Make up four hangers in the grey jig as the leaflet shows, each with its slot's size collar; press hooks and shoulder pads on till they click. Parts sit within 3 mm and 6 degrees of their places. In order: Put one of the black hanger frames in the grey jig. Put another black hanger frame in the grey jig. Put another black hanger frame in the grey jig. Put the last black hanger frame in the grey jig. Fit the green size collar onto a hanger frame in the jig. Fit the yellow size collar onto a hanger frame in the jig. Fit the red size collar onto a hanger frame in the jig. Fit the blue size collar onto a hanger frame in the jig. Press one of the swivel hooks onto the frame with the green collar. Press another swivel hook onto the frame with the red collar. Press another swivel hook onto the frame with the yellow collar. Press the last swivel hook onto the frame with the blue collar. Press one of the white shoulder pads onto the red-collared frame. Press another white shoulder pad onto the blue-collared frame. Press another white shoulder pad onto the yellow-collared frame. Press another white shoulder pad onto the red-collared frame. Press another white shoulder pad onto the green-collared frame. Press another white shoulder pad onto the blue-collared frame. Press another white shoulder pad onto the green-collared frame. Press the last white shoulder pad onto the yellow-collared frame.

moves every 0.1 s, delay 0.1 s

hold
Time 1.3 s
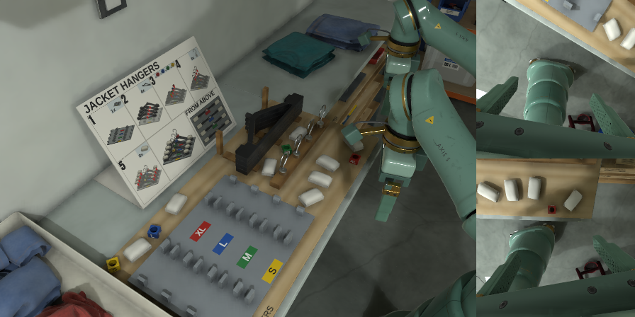C544 R588646453501600501530499595110e644607409 L565644373501600500530500595110e584596304

Re504501505
Re509502513
Re512502517
hold
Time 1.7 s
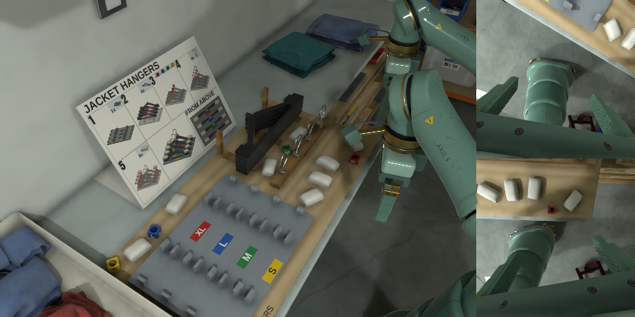C544 R588646453501600501530499595110e645607411 L564644373501600500530500595110e584596304

hold
hold
hold
B503501497
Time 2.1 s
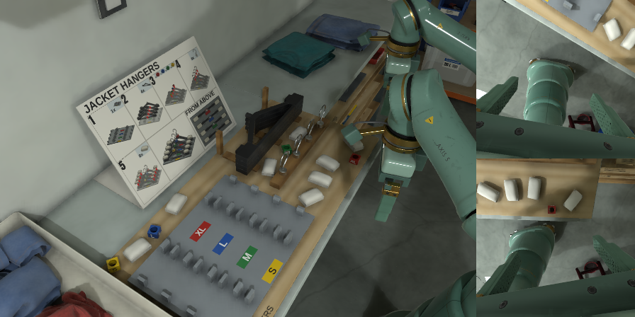C544 R588646453501600501530499595110e647607414 L564644373501600500530500595110e584596304

B507503493
B512505489
B516507485
B520508481
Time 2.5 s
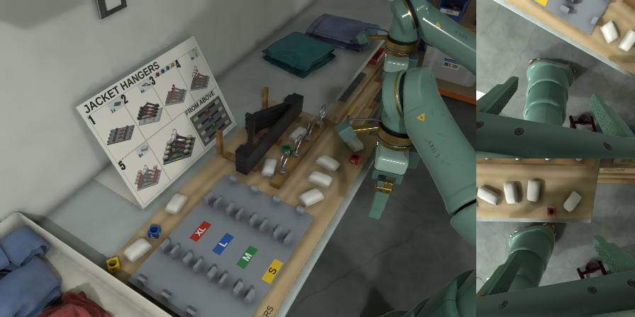C544 R587646454501600501532499595110e645607414 L561644374501600500532500595110e580596305

B524510478
B527511476
B529511473
B531512472
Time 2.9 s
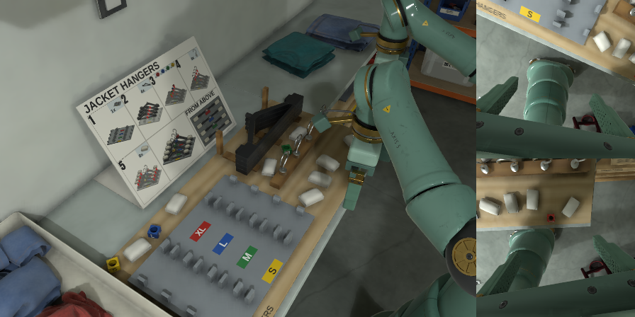C544 R583646457501600501538499593110e639607413 L553644379501600500538500593110e566596309

B531513472
B531512472
B530512472
L501499500 B528511474
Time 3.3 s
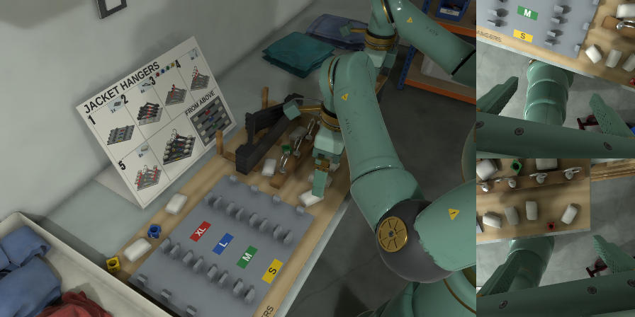C544 R577646462501600501547499589110e630607413 L540644387501600500546500589110e549596315

B525510477
B522509480
B518507483
B514505487
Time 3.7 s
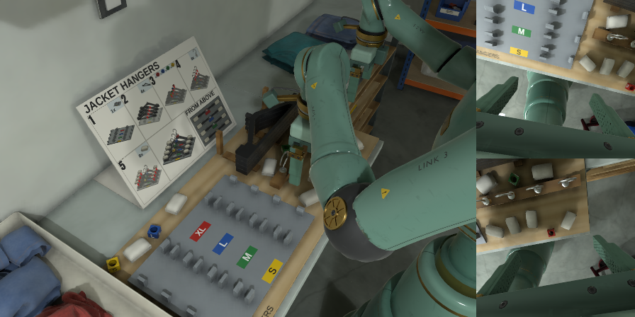C544 R573646466501600501552499585110e622607414 L531644394501600500552500585110e534596321

B509504492
B504502496
hold
hold
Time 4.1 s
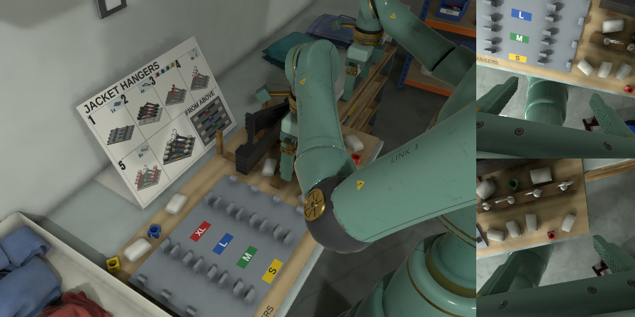C544 R572646467501600501554499584110e619607414 L529644396501600500554500584110e529596324

hold
hold
hold
hold
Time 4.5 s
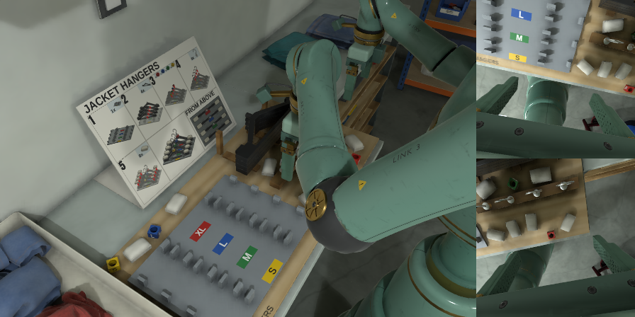C544 R572646467501600501554499584110e619607414 L529644396501600500554500584110e529596324

hold
hold
R500499500e502504503 L500499500e499503501
Re504509507 Le498508501
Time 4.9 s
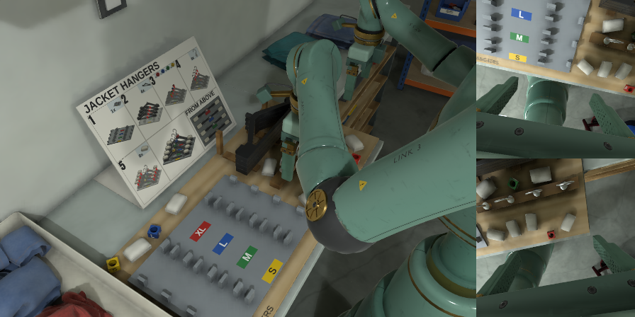C544 R573646467501600501554499584110e619607414 L529644396501600500554500584110e529596324

Re506513510 L500499500e496511502
Re507516514 Le495513502
Re509516517 Le494514503
Re510515519 Le494513503
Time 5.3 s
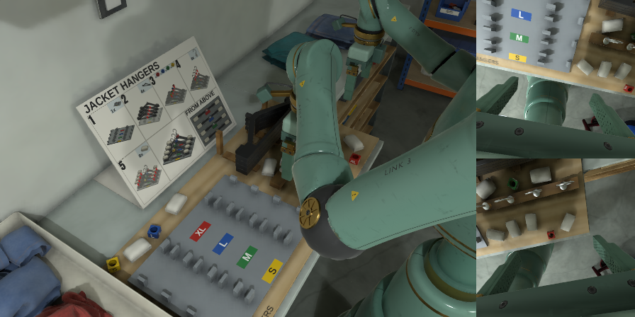C544 R573646467501600501554499584110e622612418 L529644396501600500554500584110e528601325

Re509512518 L500500500e494510503
R500500500e507509514 Le495507502
Re504505509
hold
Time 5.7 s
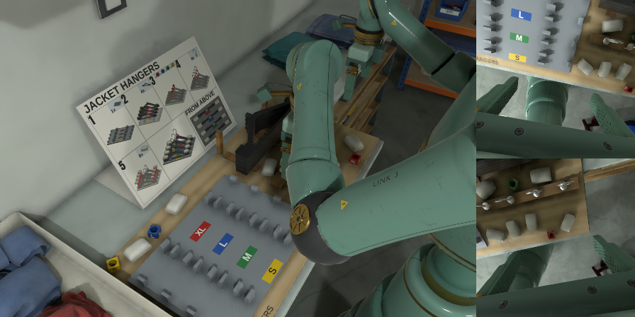C544 R572646467501600501554499584110e626618425 L529644396501600500554500584110e525605326

hold
hold
hold
hold
R500501501501498499500
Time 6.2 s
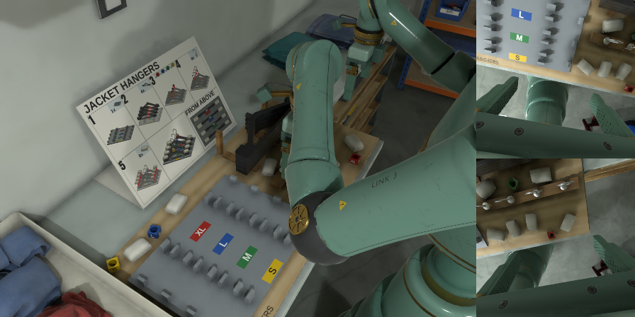C544 R572646467501600501554499584110e626618426 L529644396501600500554500584110e525606326

R499501503503495498500
R497501506504491498500
R496502508506488496500
R494502511508485495500e496498504
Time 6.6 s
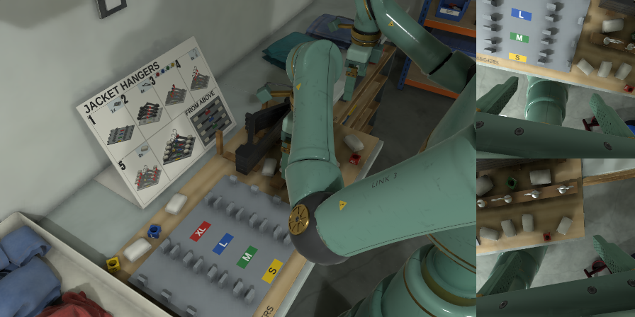C544 R572647469504600506546493589110e625618426 L529644396501600500554500584110e525606326

R491502514510481494500e495497506
R488501516512477493500
R485500518514473491500
R481498521515470490500
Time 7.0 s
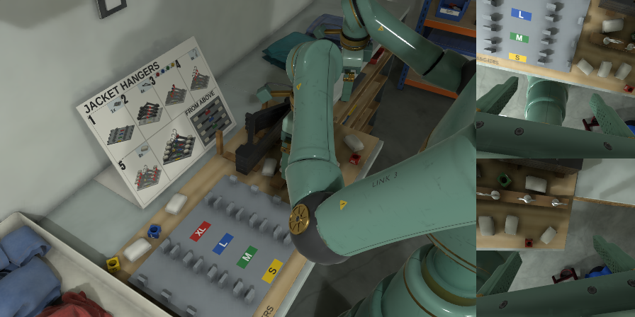C544 R567648475509597523515476596110e623617428 L529644396501600500554500584110e525606326

R476495523517467488500
R469492523519464487500
R463490522521462486500
R456487520523459484500
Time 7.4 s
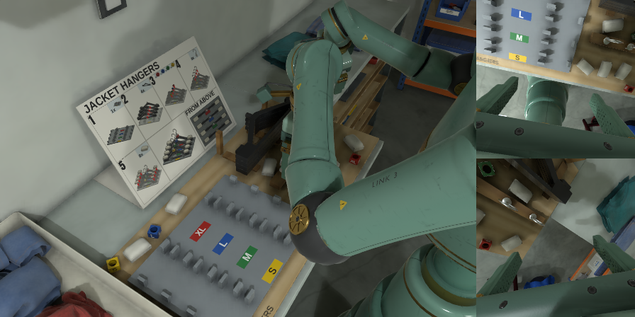C544 R556646485508585552462454581110e618615431 L529644396501600500554500584110e525606326

R450485516525457482500
R444483511527455481500
R438482504528454480500
R434482495530452478500
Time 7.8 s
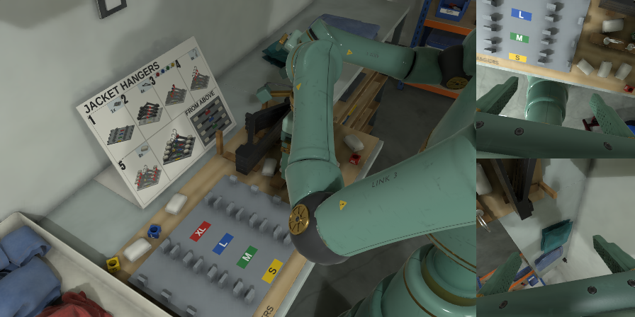C544 R533640491485561578414453520110e612613435 L529644396501600500554500584110e525606326

R432484484533451477500
R432488474535451477500
R436491466537452476500
R443493461541452476500e492492510
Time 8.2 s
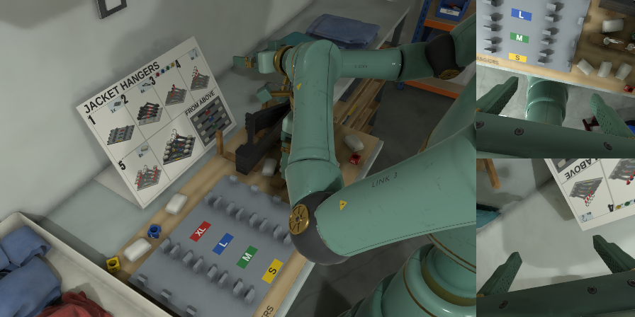C544 R508634485450536579414489451110e607609439 L529644396501600500554500584110e525606326

R451495457545453477500e495493509
R459497453548454478500e496493509
R468501451551455479500e496493509
R477509449553456480500e496493509
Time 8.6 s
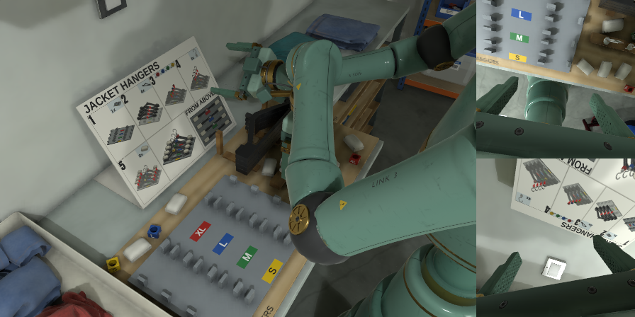C544 R485632465411517543478565428110e603606443 L529644396501600500554500584110e525606326

R488520448554456481500e497493509
R498528451553455483500e497493509
R509535456551455484500e496492509
R517537464549455486500e495490510
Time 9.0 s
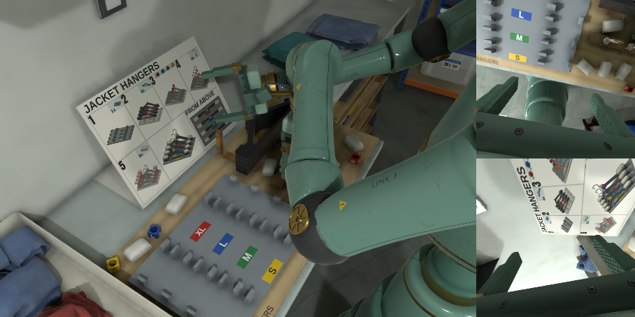C544 R480640447403524502524597490110e601603446 L529644396501600500554500584110e525606326

R522535474547455487500e493487512
R526530486545455489500e490484514
R528524499542456490500
R530519511539457490500
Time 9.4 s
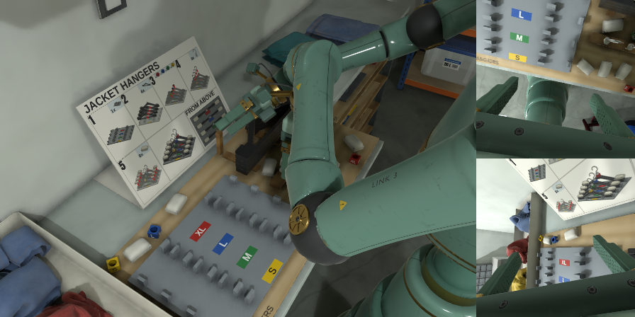C544 R490656435424557468515563576110e598598451 L529644396501600500554500584110e525606326

R532515520537459489500
R533511528534461488500
R533508534530464488500
R533504538526467488500
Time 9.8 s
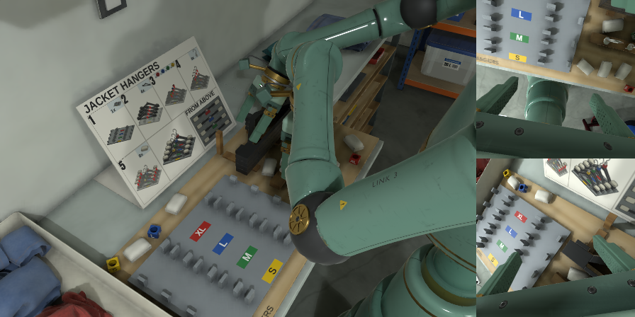C544 R501661443451581468474522594110e595589457 L529644396501600500554500584110e525606326

R531499539523470487500
R528496539520474487500e493481510
R525494537517477488500e494483508
R522492533514480489500e496486506
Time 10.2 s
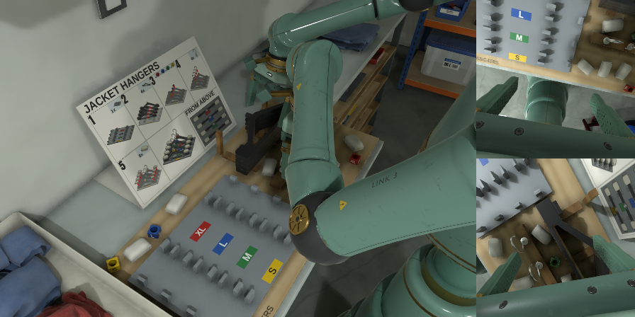C544 R516662461481597485433498574110e592582462 L529644396501600500554500584110e525606326

R519491529511484490500
R516493524509488492500
R511494517507491494500
R507495511505494496500
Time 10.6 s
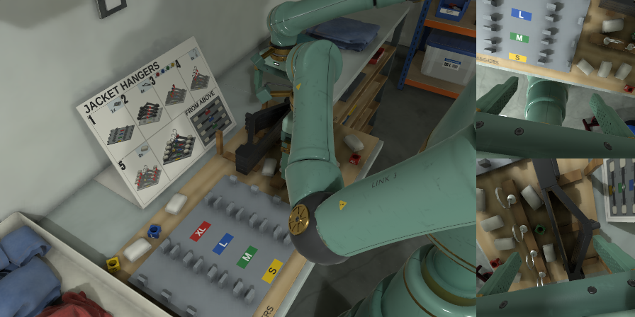C544 R523659473496600498418498557110e591577464 L529644396501600500554500584110e525606326

hold
R501499501
R500500500500500499500
hold
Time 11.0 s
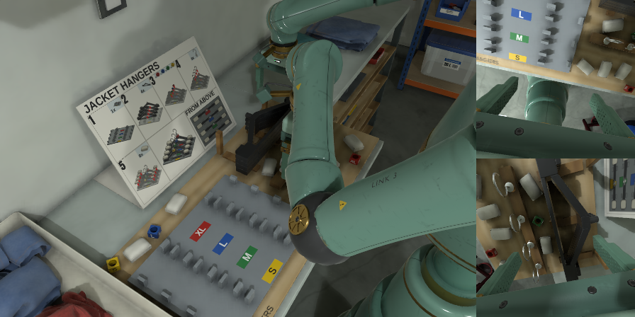C544 R525658475499600501416498554110e591576465 L529644396501600500554500584110e525606326

R500499499
hold
L501500501500503500500
L501500503500508499500e495496503
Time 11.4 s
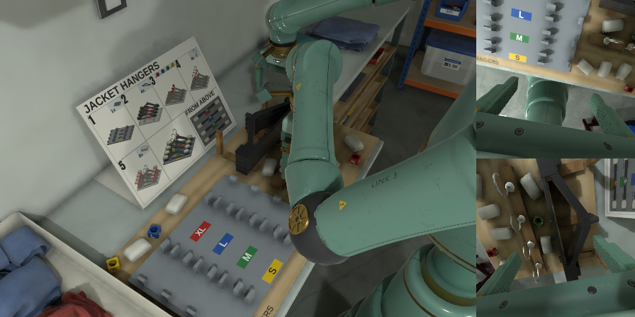C544 R524658475500600501416499554110e591576464 L529644396501600500554500584110e525606326

L502499505500513499500e490491505
L501499507499518498500e488488507
L501499508499523497500e486485510
L500499509499527497500e483482511
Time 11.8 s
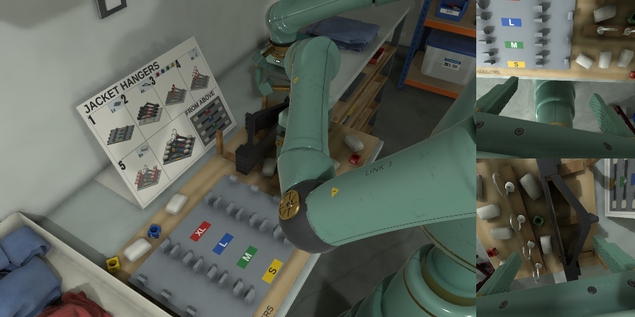C544 R524658475499600501416499554110e591576464 L529644398503600498572499569110e522603328

L496498510500529497500e481479511
L493498510500531497500e480476512
L490498509500532497500e480473512
L485497508500532498500e480471511
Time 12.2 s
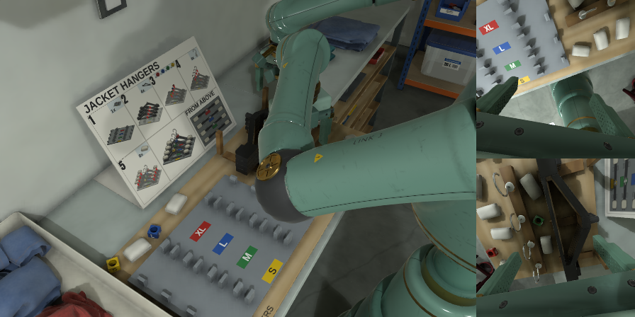C544 R525658475499600501416499554110e591576464 L528644402506600496593496537110e514594333

L480495508501532498500e481469510
L477494508502530499500e483468509
L474492509503527500500e485468508
L472491508503525500500e487470507
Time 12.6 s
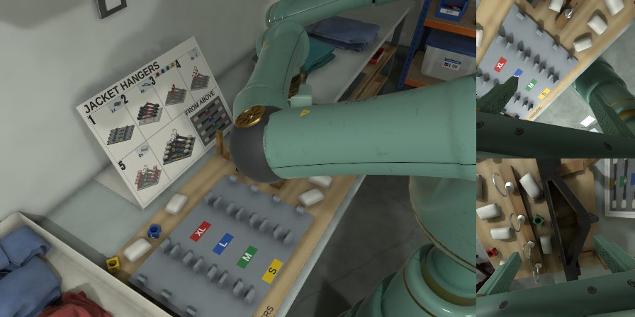C544 R524658475499600501416499554110e591576464 L519642406506600494599494491110e506580338

L471490507503522501500e488472505
L472490507503519502500e491475504
L475490506503516502500e493479503
L480491504502512502500e495483502
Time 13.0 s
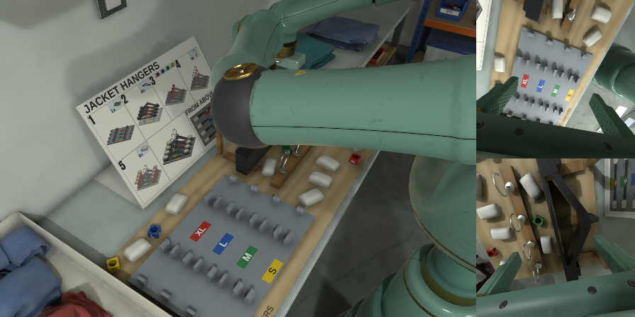C544 R524658475499600501416499554110e591576464 L506638410502600497590497456110e501568340

L485493503502508502500e496488501
L492495502501505501500e498493500
hold
hold
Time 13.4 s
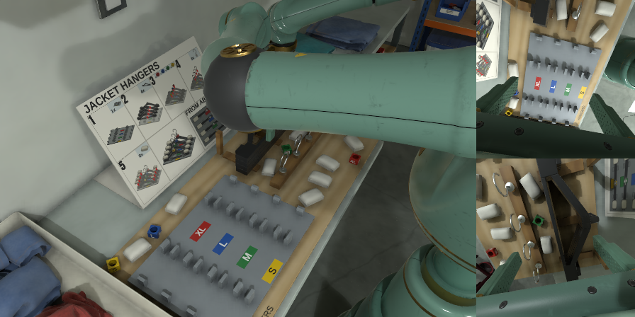C544 R524658475500600501416499554110e591576464 L500635411500600499584499446110e500563341

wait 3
L500499500
hold
Re502501504 Le498501499
hold
R501499500e504504505 Le497504498
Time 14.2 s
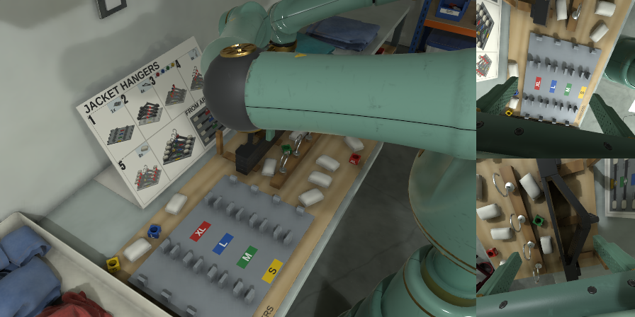C544 R525658475499600501416499554110e591576465 L500636411500600499584499446110e499563341

Re504505506 L500498500e497504498
Re504506506 Le496505498
R500498500e503506506 Le496504498
Re503507506 Le496505499
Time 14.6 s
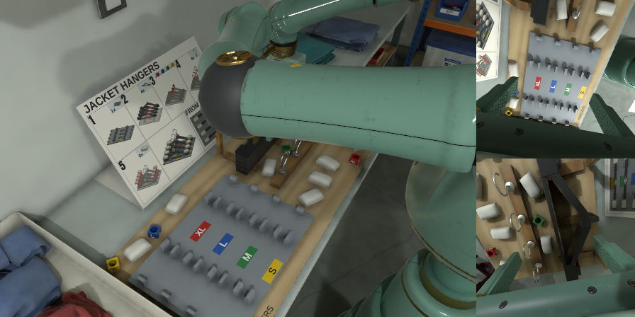C544 R525658475499600501416499554110e592578467 L500635411500600499584499446110e498565341

Re503507507 Le496506499
Re504508508 Le495506499
Re504509508 Le495507499
Re503509508 L500499499500500500500e495507498
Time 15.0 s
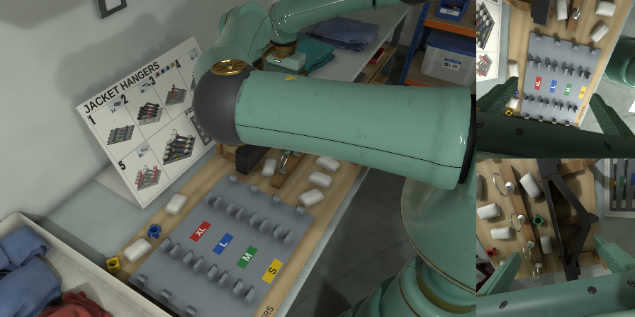C544 R525658475499600501416499554110e594582470 L500635411500600499584499446110e496567340

Re503510507 Le495507499
Re503511508 Le495508500
Re503511508 L501499500e495508500
Re502511508 Le495508500
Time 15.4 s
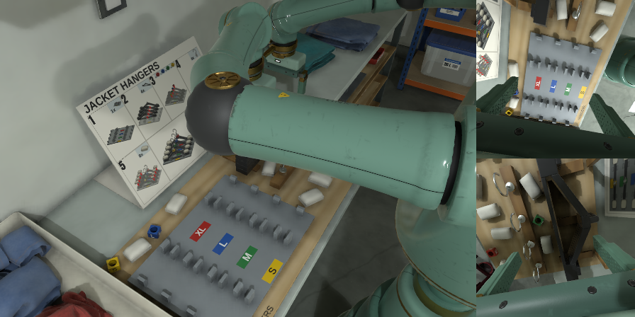C544 R525658475499600501416499554110e595586474 L500635411500600499584500446110e494571340

Re502511508 Le495508500
R500499499e502511508 Le496509500
Re502511507 Le496509500
Re501511507 Le496507500
